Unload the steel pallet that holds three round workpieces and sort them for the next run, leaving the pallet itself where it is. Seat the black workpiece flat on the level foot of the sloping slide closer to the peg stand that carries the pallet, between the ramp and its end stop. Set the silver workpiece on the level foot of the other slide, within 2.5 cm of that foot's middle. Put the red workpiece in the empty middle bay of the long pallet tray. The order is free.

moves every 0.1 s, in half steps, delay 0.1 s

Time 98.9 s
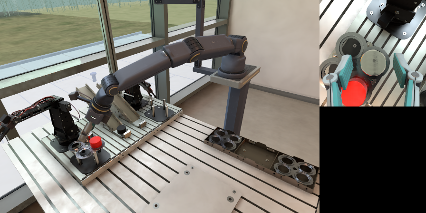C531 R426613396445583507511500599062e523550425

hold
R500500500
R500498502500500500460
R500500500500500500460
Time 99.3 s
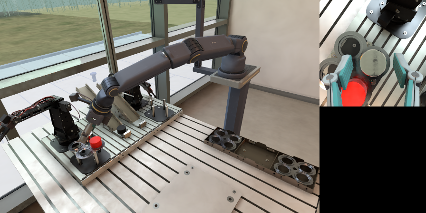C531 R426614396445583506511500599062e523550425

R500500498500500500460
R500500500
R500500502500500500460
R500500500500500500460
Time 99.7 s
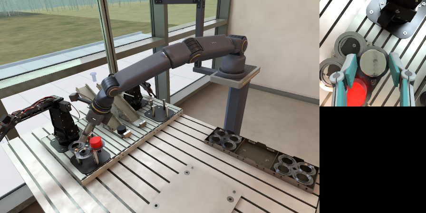C531 R426614396445583507511500599040e523550425

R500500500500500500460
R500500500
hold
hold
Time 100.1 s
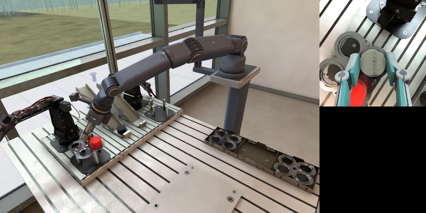C531 R427614396445583507511500599038e523550425

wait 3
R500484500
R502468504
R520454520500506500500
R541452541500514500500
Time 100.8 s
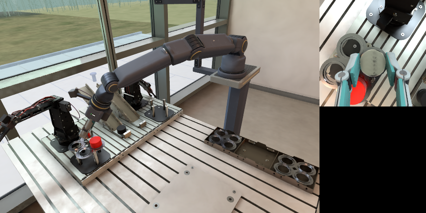C531 R428608398444583507513500599039e526543424

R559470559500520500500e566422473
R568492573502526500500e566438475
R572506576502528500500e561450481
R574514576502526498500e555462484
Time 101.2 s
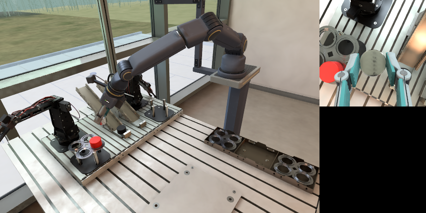C531 R443604412446583516530501595040e540528419

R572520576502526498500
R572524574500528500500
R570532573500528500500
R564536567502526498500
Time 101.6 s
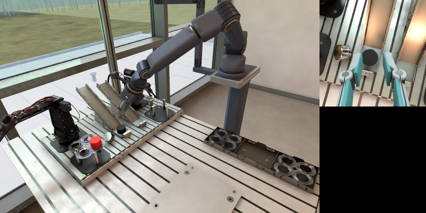C531 R459610429450583526548501588023e550523416

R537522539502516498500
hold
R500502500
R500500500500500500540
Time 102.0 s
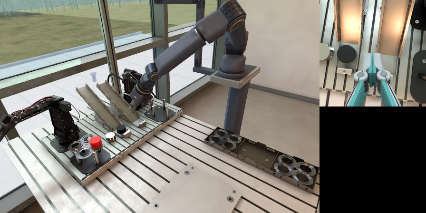C531 R463612433453583530554500584000e552523415

R498498498498492498540
R496498494498482496540
R489498491498474494540
R485500485497468492540
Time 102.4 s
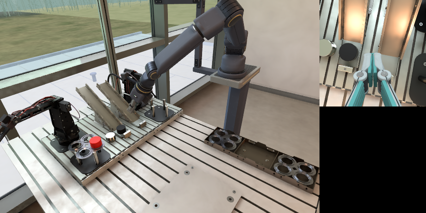C531 R462612432452585523543500590005e549518419

R476498480497466492540
R472496474497464492540
R468494471497464492540
R463494467497464492500
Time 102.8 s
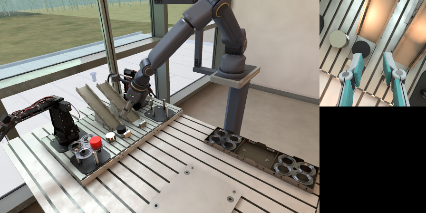C531 R456612427453588508517500598040e540514429

R463494467497464490500
R465496469499464490500
R463502469499464492500
R465508467499466492500
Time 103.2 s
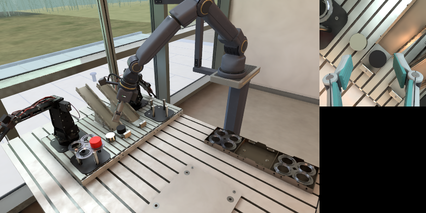C531 R448611420459591496489500599062e530515438

R468514471501466492500
R474522476501464492500
R481528484501464492500
R489528489503464492500
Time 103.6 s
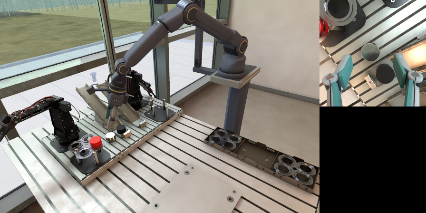C531 R442616414467594487463500593062e520523444

R495526492503464492500
R498522496504466494500
R500516500504470494500
R500508500504476496500
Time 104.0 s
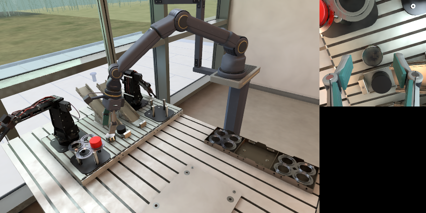C531 R442620413477596483440500580062e515529448

R500504500502486498500
hold
hold
hold
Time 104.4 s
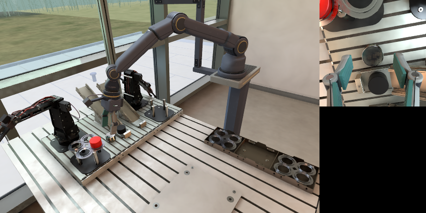C531 R442621413479596482435500576062e514530449

R500508500
R500520500
R500532500
R500538500
R500532500
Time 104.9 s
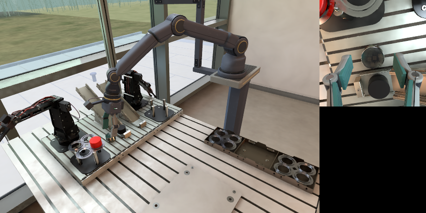C531 R442626413479596482435500576062e512534448

R500520500
hold
R500502500
hold
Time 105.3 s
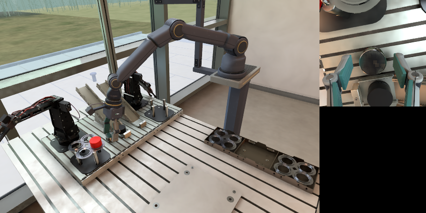C531 R442630413479596482435500576062e512536448

R500500500500500500460
R500500500500500500460
R500500500500500500460
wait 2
R500500500500500500460
R500500500500500500460
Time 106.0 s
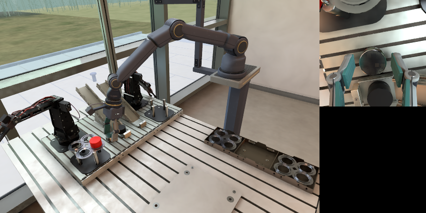C531 R442630413479596482435500576047e512536448

R500500500500500500460
R500500500500500500490
R500500500500500500490
R500500500500500500490
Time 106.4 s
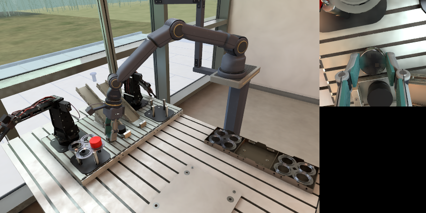C531 R442630413479596482435500576038e512536448

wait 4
R500494500
R500488500500502500500
R500480500500510500500
R500472500500518500500
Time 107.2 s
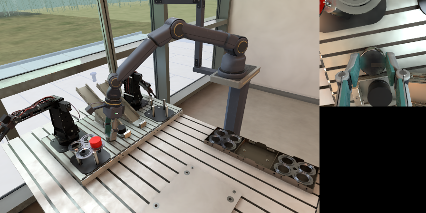C531 R442628413479596483437500578038e513534448

R500460500500526500500
R500452502500534500500
R507448507500536498500
R515452517500536498500
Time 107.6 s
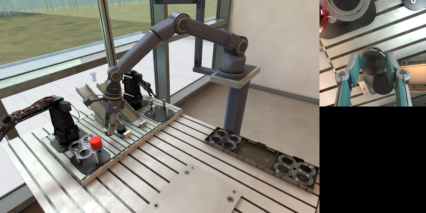C531 R442619414475596487455500589038e518527445

R524462524500536500500
R533474531502536500500
R539484537502536500500
R541492539500536498500
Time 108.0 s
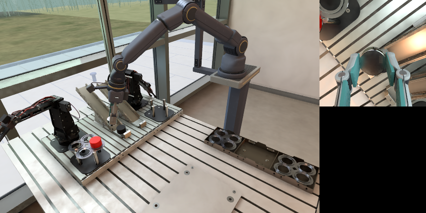C531 R448611420473596495482500598038e525517442

R541500539500536498500
R539506539502536500500
R539510539502536500500
R541512539500536498500
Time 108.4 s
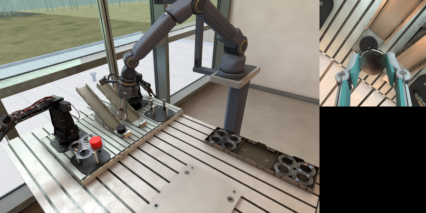C531 R457611428472596502510500600038e532512440

R539516537500536498500
R537520533502536500500
R530526528502536500500
R522528522500536500500
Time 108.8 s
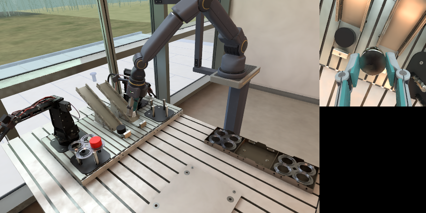C531 R466615436474596510537500593038e536511436

R515528515500536498500
R509524507500534498500
R502516504502528500500
R502510500500522500500
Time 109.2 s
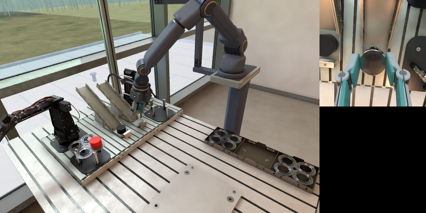C531 R468621439479596516560500580038e535516431

R500506500500512500500
R500502500
hold
hold
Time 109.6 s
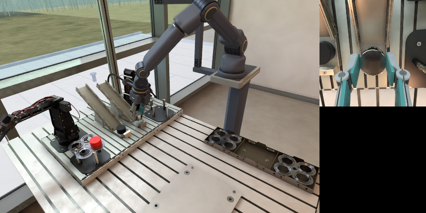C531 R468622439480596518566500575038e535517430

R500508500
R502516500
R502522500500502502500
R500524500
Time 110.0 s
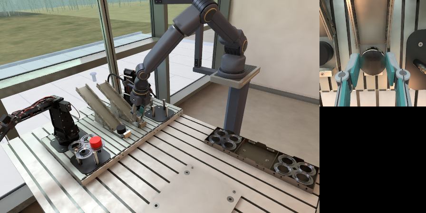C531 R469625439480596518567500574038e535519429

R500520500
R500512500
hold
hold
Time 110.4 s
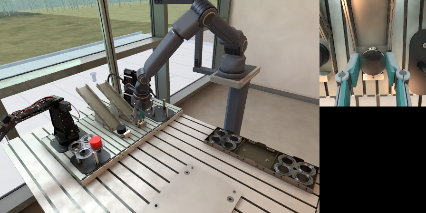C531 R469628439479596519567500574038e534521429

R500502500500500500523
hold
hold
hold
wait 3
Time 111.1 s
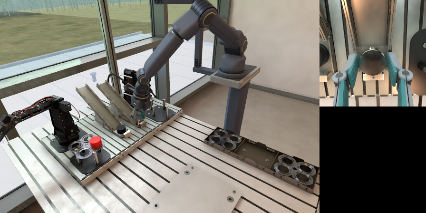C531 R469628439479596519567500574051e534521429

hold
hold
hold
R500486500
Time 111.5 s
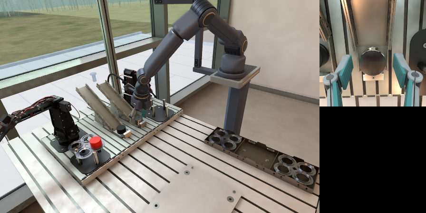C531 R469628439479596519567500574061e534521429

R498472498500498500500
R493452489500490502500
R484438473502482502500
R472440454502474502500
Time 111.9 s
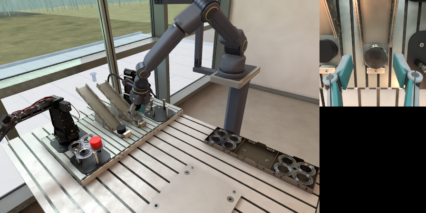C531 R467618436477596517561500579061e537516430

R461448439502468504500
R456456429502466506500
R456464425502466506500
R456468423502466504500
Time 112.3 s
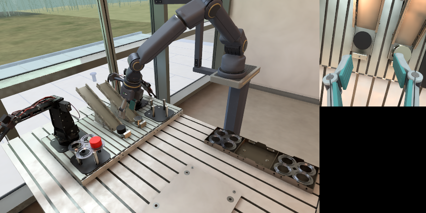C531 R458608421470595513539500592061e537516429

R454470423500466504500
R452474424500464506500
R452476424500464506500
R454480421498466506500
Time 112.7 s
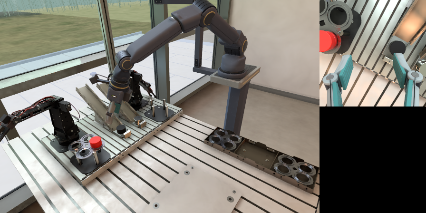C531 R447602404465594505513500599061e532523429

R454486421498466506500
R458500431498466506500
R467512444498466506500
R479520466498470506500
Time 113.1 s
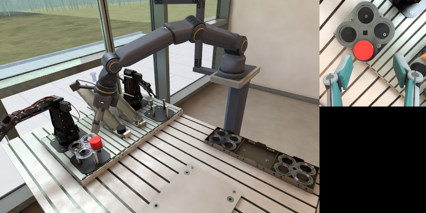C531 R438601389461592495487500599061e524536429

R489520485498478504500
R496512494498488502500
hold
hold
